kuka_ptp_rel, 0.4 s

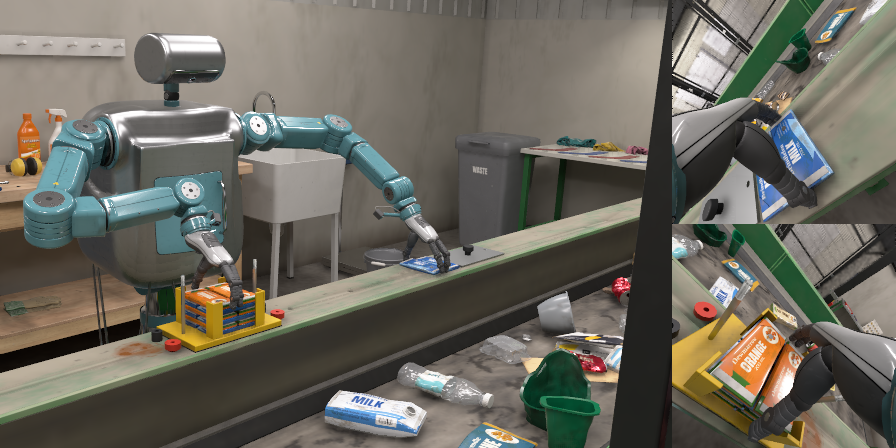R joints 69 42 -80 129 -149 95 -101, 435 -151 74, 2 -9 -100, 100 0 2, 96, tips 15 -26 115, 21 120 116, 4 120 117. L joints 36 89 -59 92 74 -24 12, 433 562 12, 2 9 -100, -100 0 -2, 96, tips 15 19 119, 21 -111 121, 4 -111 123. Torso joints 355. Base. Camera 1644 -1040 593, -68 70 -23, 71 70 3

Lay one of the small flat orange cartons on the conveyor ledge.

R: PTP_REL {A1 0.02, A2 -0.09, A3 -0.01, A4 -0.07, A5 0.01, A6 0.04, A7 -0.01}
L: PTP_REL {A1 -0.15, A2 -0.25, A3 -0.12, A4 -0.69, A5 0.77, A6 0.37, A7 -0.97}
